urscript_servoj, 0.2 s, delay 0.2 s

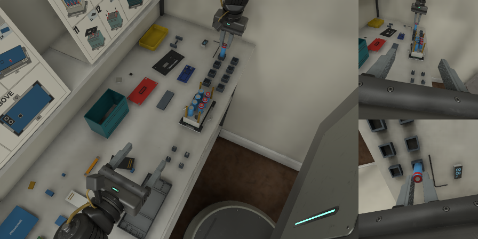R joints 94 58 -124 86 -59 4 -158, 490 -508 920, 0 0 -100, 99 12 0, 17. L joints 61 51 -99 118 0 12 -125, 420 60 1037, 9 -97 -20, -100 -10 0, 82. Torso joints 839. Base. Camera 239 205 1585, 27 -43 -86, -83 -56 2
servoj([1.6392, 1.0087, -2.1660, 1.5084, -1.0379, 0.0704, -2.7566]) # right
rq_move(215) # right
servoj([1.0588, 0.8865, -1.7317, 2.0613, -0.0071, 0.2050, -2.1880]) # left
rq_move(65) # left
set_torso([0.839])
set_base([0.000, 0.000, 0.0000])

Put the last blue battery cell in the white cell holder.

servoj([1.7600, 1.0231, -2.1892, 1.6071, -1.1140, 0.0847, -2.6920]) # right
rq_move(234) # right
servoj([1.0626, 0.8884, -1.7299, 2.0661, -0.0095, 0.2025, -2.1838]) # left
set_torso([0.837])
set_base([0.000, 0.000, 0.0003])
